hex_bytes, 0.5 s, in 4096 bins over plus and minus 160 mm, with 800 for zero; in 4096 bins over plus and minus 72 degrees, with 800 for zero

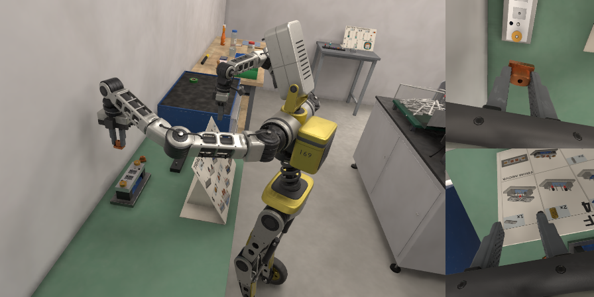R 49 607 1201, 0 100 0, -14 0 -99, 44. L -327 604 907, 1 100 0, 97 -1 -24, 24. Base. Camera 910, 5 55 83, 100 -9 0

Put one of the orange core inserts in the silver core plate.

8008008008008008009A3AB475CB3880680176EFFF800800800
